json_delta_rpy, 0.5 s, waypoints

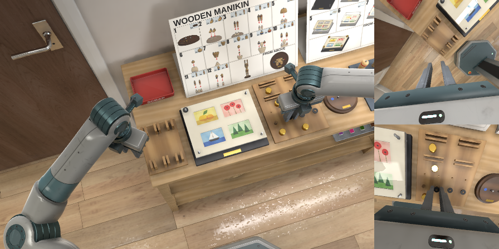R 590 -269 40, 0 0 -100, 1 -100 0, 18. L 576 253 192, -1 0 -100, -64 -77 0, 29. Base. Camera 218 136 1233, 35 -5 -94, -28 -96 -5

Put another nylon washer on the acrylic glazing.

{"right": {"position": {"x": 0.1, "y": 72.8, "z": 50.0}, "rotation": {"roll": 0.0, "pitch": 0.3, "yaw": 0.0}, "grip": 0.09}, "left": {"position": {"x": 0.0, "y": 0.7, "z": -0.2}}, "base": {"forward": 0.1, "left": -0.2, "turn_left": 0.0}}
